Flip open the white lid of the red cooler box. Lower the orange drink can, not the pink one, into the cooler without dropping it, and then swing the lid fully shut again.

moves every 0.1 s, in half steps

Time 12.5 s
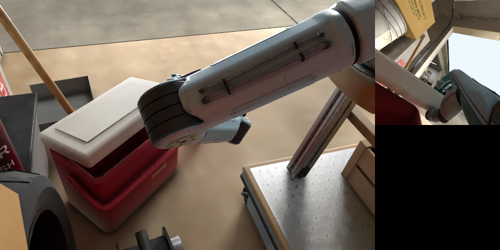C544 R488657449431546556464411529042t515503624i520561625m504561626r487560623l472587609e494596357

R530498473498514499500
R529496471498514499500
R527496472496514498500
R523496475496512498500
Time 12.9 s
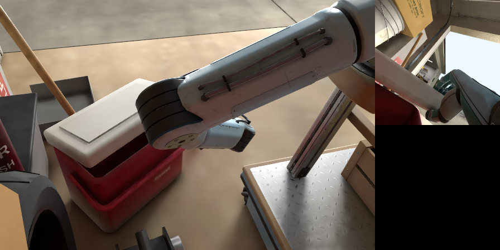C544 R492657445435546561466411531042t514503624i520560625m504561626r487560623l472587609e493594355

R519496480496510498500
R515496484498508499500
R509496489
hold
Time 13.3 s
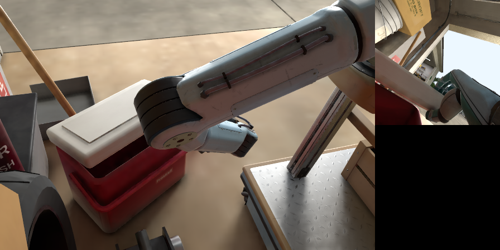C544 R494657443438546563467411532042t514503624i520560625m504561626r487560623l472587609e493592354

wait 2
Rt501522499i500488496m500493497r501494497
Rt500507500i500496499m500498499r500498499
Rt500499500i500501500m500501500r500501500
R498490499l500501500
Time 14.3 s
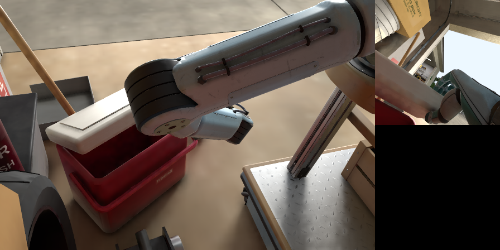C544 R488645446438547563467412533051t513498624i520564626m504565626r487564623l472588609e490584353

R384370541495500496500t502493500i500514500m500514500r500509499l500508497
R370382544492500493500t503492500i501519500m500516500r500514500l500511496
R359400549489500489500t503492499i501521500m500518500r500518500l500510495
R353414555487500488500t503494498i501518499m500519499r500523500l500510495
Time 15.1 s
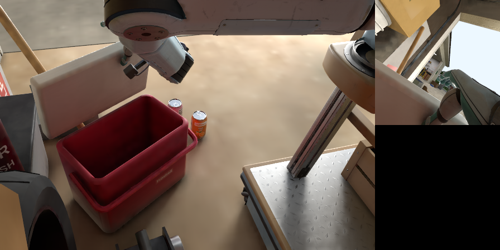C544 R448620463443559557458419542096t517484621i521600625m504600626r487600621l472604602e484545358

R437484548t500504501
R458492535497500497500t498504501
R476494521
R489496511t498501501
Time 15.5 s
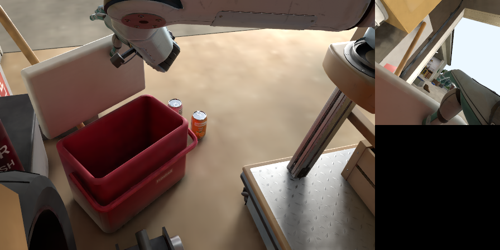C544 R441619468444561556456421543096t516488622i521600625m504600626r487601621l472604602e484543362

Rl500499500
Rl500499501
Rl500499501
Rl499500500
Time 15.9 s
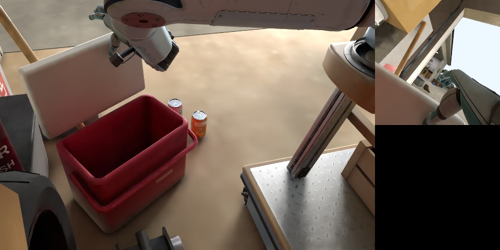C544 R440619468444561556456421543096t515488623i521600625m504600626r487601621l472602604e484543363

Rl500499501
Rl500499501
R503496499
hold
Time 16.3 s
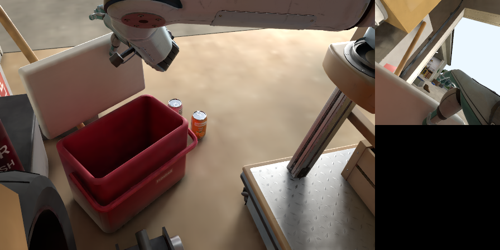C544 R440619468444561556456421543096t515488623i521600625m504600626r487601621l473599605e484543363

hold
Rt500501500
Rt500502501
Rt500502501
Rt500503501
Rt500503501
R513498488t500505501i500497500m500497500r500497500l500499500
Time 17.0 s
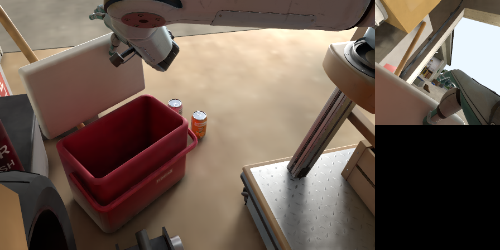C544 R440619468444561556456421543094t515491624i521600625m504600626r487601621l473599605e484543363

R538502470i500497501m500499500
R570514455496504498500t500512502i500493501m500497500
R602528446488508497500t500500499i500499500m500499500
R624548460477516493500t500503501i500499500m500498500
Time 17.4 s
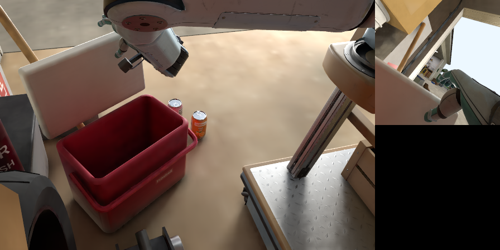C544 R449621463445563556457422545081t515500626i521594626m504597625r487598621l473595607e484542359

R636566484468524489500t500512501i500494501m500496500
R638580517458530485500t500498499i500502500m500501500
R636592547454536481500m500502500e492484589
R629596570447538481500i500505499e493484618
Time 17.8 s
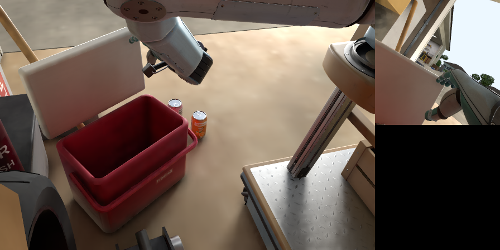C544 R470633463457576549460435565082t515500625i521596626m504597626r487598621l473595607e484540365

R621598584444542479500e501476647
R618598593442544479500e510468668
R614600596440544478500e522468684
R615604599441544476500
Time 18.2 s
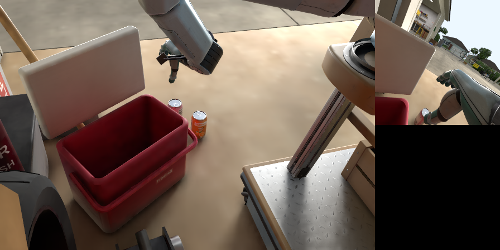C544 R489650476475592531472463589086t515496624i521597626m504598625r487598621l473595607e484537389

R614606598441542476500
R606616595444542477500
R596628587446540480500
R582640574451536482500
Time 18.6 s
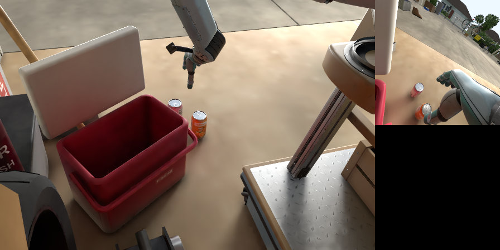C544 R506669489491599505491495599086t515496624i521597626m504598625r487598621l473595607e493537420

R570650563455532484500
R551652549467526486500
R536646534478516491500
R522630520489508495500
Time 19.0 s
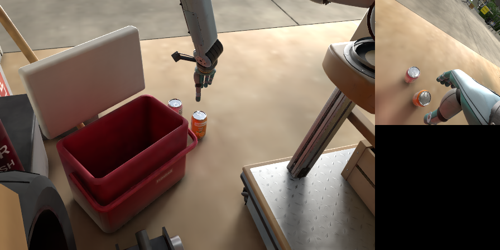C544 R516693497498599484507516599086t515496624i521597626m504598625r487598621l473595607e504551441

R513608510
R507578503
hold
hold
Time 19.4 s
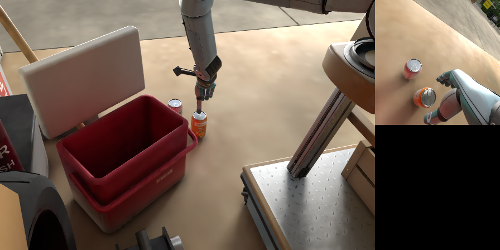C544 R517707498498598482508518598086t515496624i521597626m504598625r487598621l473595607e507564443

R500504500
hold
hold
hold
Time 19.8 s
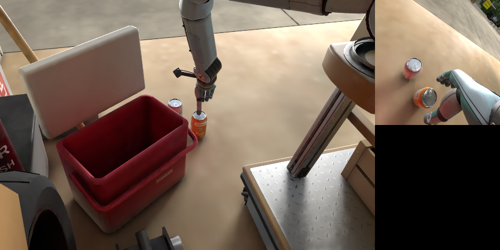C544 R517708498498598483508517598086t515496624i521597626m504598625r487598621l473595607e507565443

R500522500
R500550500
R501574498
R499584497
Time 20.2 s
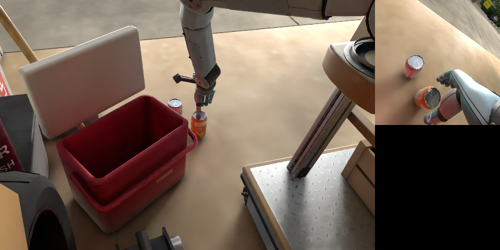C544 R517714498498598482508518598086t515496624i521597626m504598625r487598621l473595607e508571443

R499578497
R500566496
R501542498
R501522498
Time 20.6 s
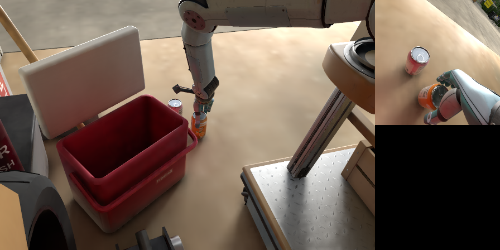C544 R517726498498598482508518598086t515496624i521597626m504598625r487598621l473595607e511583441

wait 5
R500496500
hold
hold
Rt500504500i500497500m500497500r500496500l499495502
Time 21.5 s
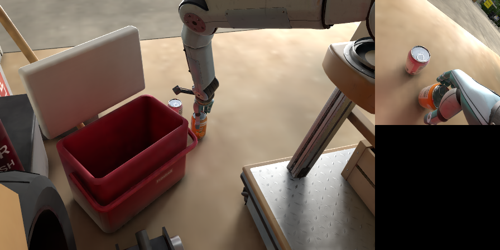C544 R517726498498598483508517598086t515496624i521597626m504598625r487598621l473595607e511584441

Rt500506500i500496500m500495500r500494500l499494502
Ri500496500r500494500l499494501
Rt500505500i500496500m500495500r500494500l499497500
Rt500505500i500496500m500495500r500494500l499500499
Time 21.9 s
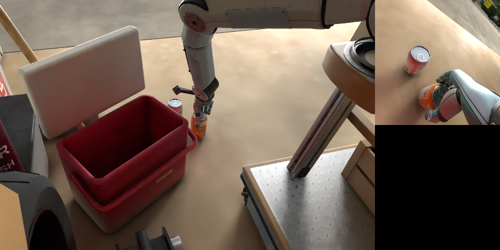C544 R517726498498598483508517598075t515502624i521592626m504592625r487590621l473584611e511584441

Rt500505500i500496500m500495500r500494500l499502499
Rt500505500i500496500m500495500r500494500l499503498
Rt500505500i500496500m500495500r500495500l499504498
Rt500500501i500496500m500495500r500495500l499506498
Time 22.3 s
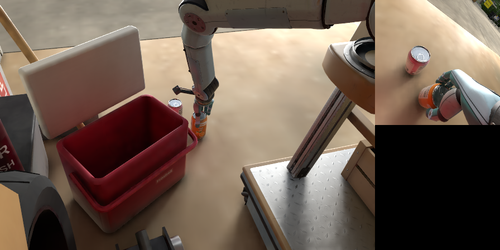C544 R517726498498598483508517598064t515507624i521587626m504586626r487583621l473582611e511584441

Rt500499500i500496500m499500500r500495500l499508498
Ri500496500r500495500
Rt500499500i500501500r500495500
Rt500510500i500496500m500496500r500502500
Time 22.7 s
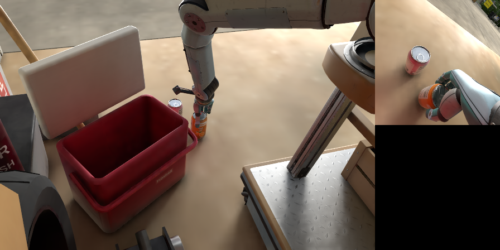C544 R517726498498598483508517598063t515507625i521584626m503585626r487578621l472590609e511584441

Rt501521499i500490499m501493499
Rt502530496i500484498m501491498r501500500l501499500
Rm501491498r500496500
Rt501529495i499483498m500489498l500499500
R498490499m500488498l500498500
R497476497r500497500
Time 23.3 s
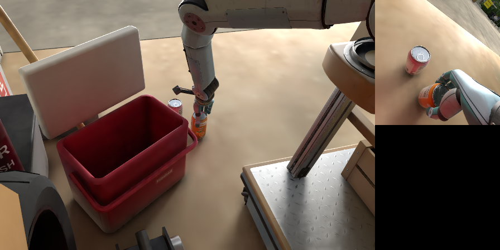C544 R517726498498598483508517598059t515510625i521583625m504585625r487578622l473587609e511584441

R494454493i500482498l500498500
R489428489
R484402485
R476380479r501496499l500498500e458386481
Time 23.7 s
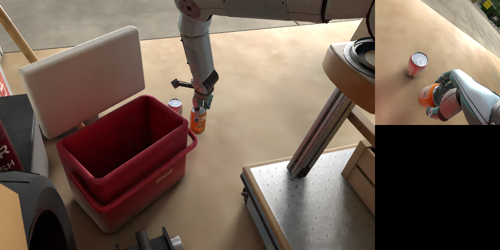C544 R515716496498599483508517598059t516510625i522583625m504584625r487578622l473586609e507575440

R471360475e457368474
R469348470e461354469
R469336470e473342472
R470328473l500499500
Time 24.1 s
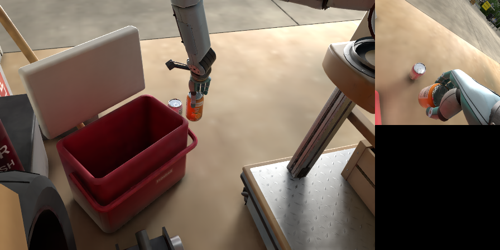C544 R510693492498599483508517598059t516510625i522583625m504584625r487577621l473584609e501554436

R468326472
R468326468
R463332459
R453340451t500529495i498483498l500499500
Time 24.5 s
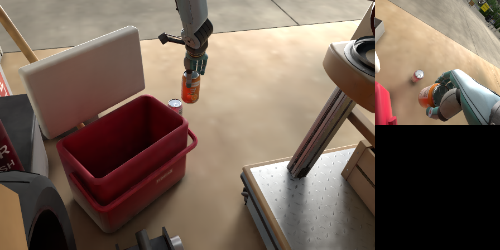C544 R505667487498599483508517598059t516510625i522583625m504584625r487577621l473583609e500528429

R440354435
R425370420498498499500
R411390401
R399412388
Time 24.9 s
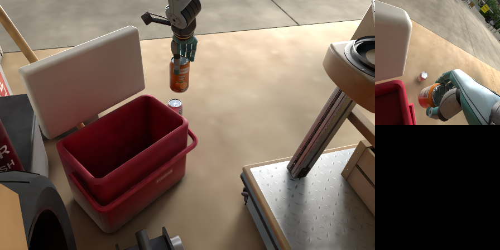C544 R493648475498598483508517598059t516510625i521583625m503584625r487577621l473582609e498510413

R392436378
R391460376
R390478373
R389492369
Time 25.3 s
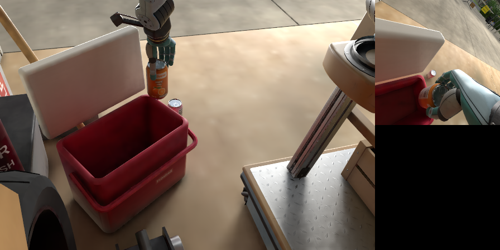C544 R476642456498598482508518598059t516509625i521583625m503584625r487577621l473582609e494506391

R387514370
R388542372500498500500
R402580391e467594407
R425618418e463620442
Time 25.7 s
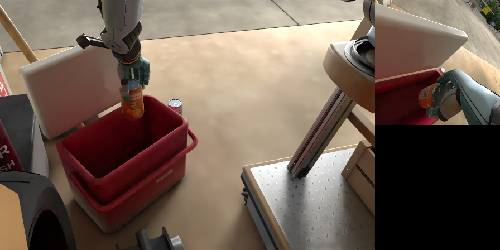C544 R459649437499598483507518598059t516509625i521583625m503584625r487577621l473582609e489514371

R454648449
R478666474
R494674489
R503672499
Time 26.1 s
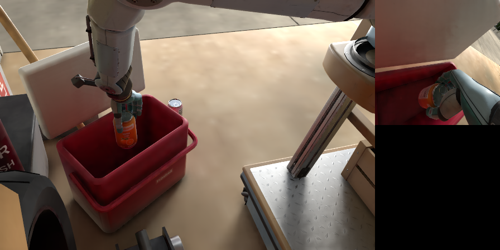C544 R455675432499598482507518598059t516509625i521583625m503584625r487577621l473582609e484537368

R502670505
R500668506
R496660505
R497646503t499529495l500499500
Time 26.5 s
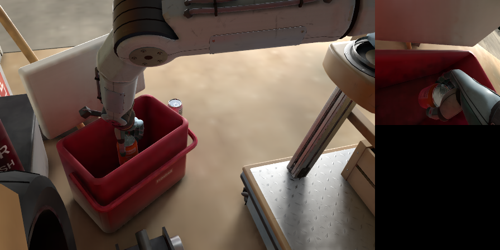C544 R454702433499598482507518598059t515510625i521583625m503584625r487577621l473582609e483563370

R498626499
R501606498
R503584499
R503560499
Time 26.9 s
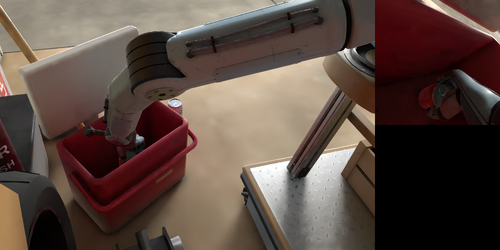C544 R454719433499598482507518598059t515509625i521583625m503584625r487577621l472581609e487582372

R503538499
R503518499
hold
hold
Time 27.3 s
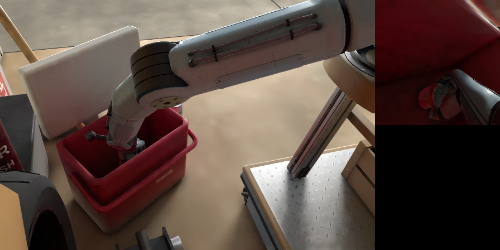C544 R454722433499598483507517598059t514509624i521582625m503584625r487577621l472581609e489587372

hold
R503504499t500515499i500492500m500495500r501499500l500499500
Rt500501500i500501500m500500501r500500501l500501500
Rt500499500m500501500r500501500l500501500
R502496501i500501500l500502500
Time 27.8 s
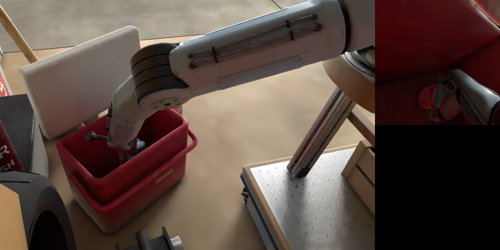C544 R455723433499598483507517598063t514506624i521583625m503585625r487578622l472582609e489587372

R502478501t500501500i500501500m500501499r500501499
R504454502t500501500i500502500m500502500r500502500l500502500
R502424501t500497500i500505500m500505500r500505500l500504500
R502398501t501493500i500508500m500508500r500512500l500511498
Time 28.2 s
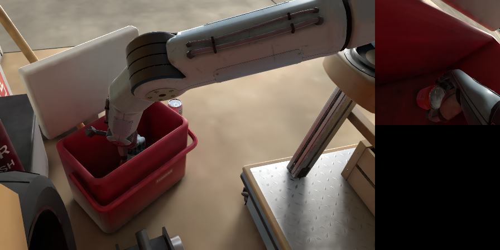C544 R455716433499598483507518598069t514504624i521587626m503589625r487582621l472586609e487582372

R502368501t501491500i500510500m501510500r500516500l500512497
R500344500t501491500i500511500m501510500r500516500l500511496
R500324500l500507497
R501316498501496503500
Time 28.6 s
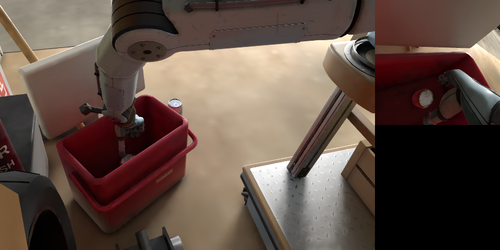C544 R455692433498598483507517598091t515494624i521600626m504600625r487600621l472600605e483560370

R503314499508482512500
R504316500516464524500
R506320500526446532500e526350457
R507328505533436535500e530378447
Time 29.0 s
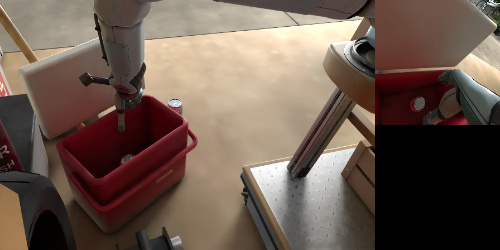C544 R455664434489599490486508599091t515494624i521600626m504600625r487600621l472601604e485533366

R508340518543434533500e528422431
R508352533551436529500e522464425
R507364552559440526500e513516421
R503374566566446524500e505556418
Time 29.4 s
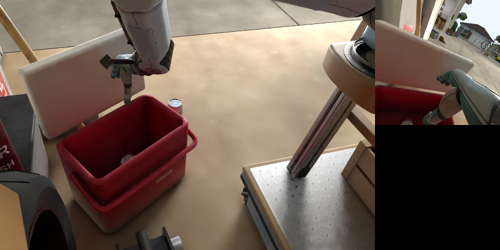C544 R455642440474596510455479587091t515494624i521600626m504600625r487600621l472600604e488524355

R497382583572454525500
R485392595576462526500
R462422605569472526500
R439456609559480524500
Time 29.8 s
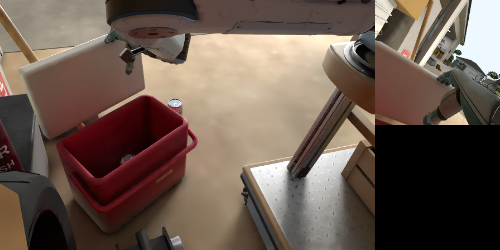C544 R452626456458583538445444562091t515494624i521600626m504600625r487600621l472600604e487538347

R424494597540488518500
R426518580
R446538554e492574542
R466550530e497562524
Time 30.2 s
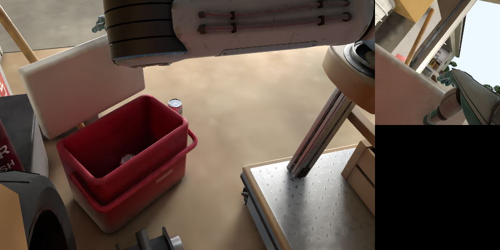C544 R441628468452575546446433552091t515494624i521600626m504600625r487600621l472600604e485554353

R487542512
R497526503
hold
R500502500
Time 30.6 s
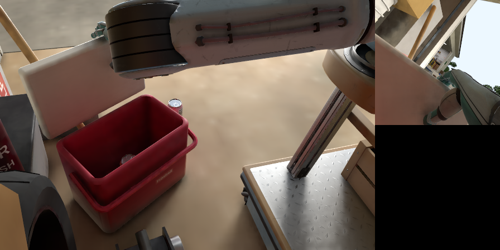C544 R440632469452574546447433552091t515494624i521600626m504600625r487600621l472600604e485559355

hold
hold
R511498489503500503500
R524496477506500507500
R543496457511500511500
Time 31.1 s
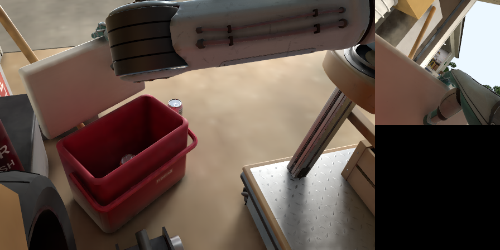C544 R441632468451573547447432551092t515494624i521602625m504600625r487600621l472600604e485561354

R557494443515500517500i500498500
R571500427520500521500i500497500e534566417
R579508418523500524500e544580408
R585518412526500526500i500496501e553592407
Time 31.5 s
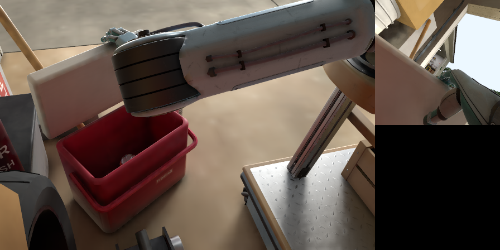C544 R449632460445565552453424546092t515494624i521602624m504600625r487601621l472600604e489569342

R591526409526500526500e559594414
R590534416521500522500
R586542421517500518500i500497501
R582558425
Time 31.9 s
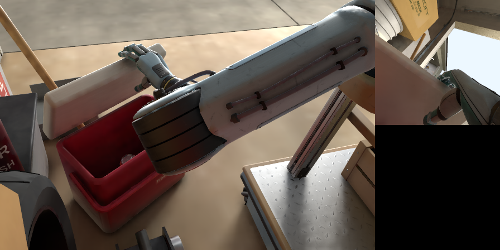C544 R463636445437550560464413535091t515494624i521599625m504600625r487601621l472600604e498581330

R580574425
R577582428i500501500
R573584432i500502500
R565582446
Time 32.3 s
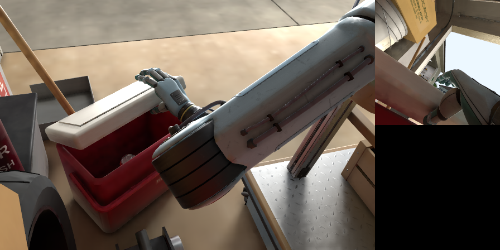C544 R475648434436547561467412533092t515493624i521599626m504600625r487601621l472600604e504590324

R554578457
R542570470
R529560477
R520550482
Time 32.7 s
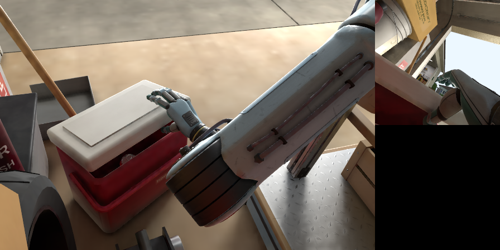C544 R482659429436547561467412533092t515493624i521600626m504600625r487601621l472600604e509597322

R514542486t500502500
R511534489
R507528492t500502501
R504522495t500502501
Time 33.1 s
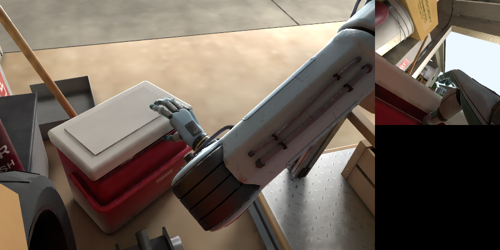C544 R484666426436547561467412533092t515492624i521600626m504600625r487601621l472600604e511601323

R503518497e495506513
R503512499t500503501
R501508498
R500508500t500502500
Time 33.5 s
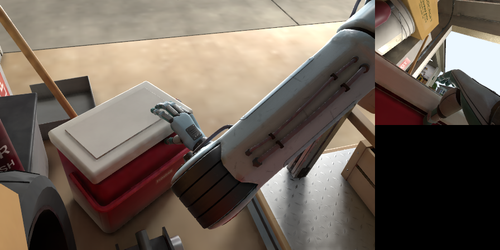C544 R485669426436547561466412533092t515493625i521600626m504600625r487601621l472600604e510602325

R498506499
hold
hold
hold
